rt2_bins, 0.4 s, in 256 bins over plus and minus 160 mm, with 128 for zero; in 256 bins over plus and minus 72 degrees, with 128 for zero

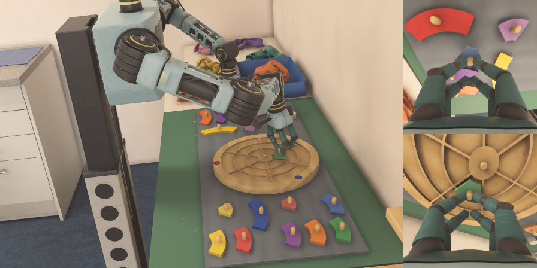R 468 0 70, 16 0 -99, -42 91 -7, 9, tips 19 -13 132, 19 12 131, -19 9 130, -19 -9 130. L 332 352 74, 0 0 -100, -14 -99 0, 8, tips 19 13 131, 19 -12 131, -19 -7 129, -19 7 130. Base. Camera 218 -1324 812, -1 89 -45, 99 -4 -10

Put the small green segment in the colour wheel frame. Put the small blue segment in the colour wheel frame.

0 125 128 125 128 135 128 255 128 128 128 128 129 128 128 129 128 128 127 128 128 128 128 128 128 128 255 128 129 129 128 125 129 128 125 129 128 130 128 128 128 128
